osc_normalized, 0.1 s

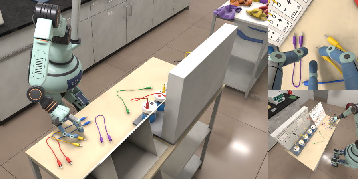R 399 -423 52, 74 12 -67, -66 -11 -75, 25, tips 0 -20 147, 18 11 147, -18 10 147. Base. Camera 1028 -1092 984, -37 70 -61, 88 48 2

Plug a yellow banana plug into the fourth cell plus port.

[0.000, 0.000, 0.000, 0.000, 0.000, 0.000, 0.65, 0.000, 0.000, 0.000, 0.000, 0.000, 0.000, 0.000, 0.000, 0.000, 0.000, 0.000, 0.000]
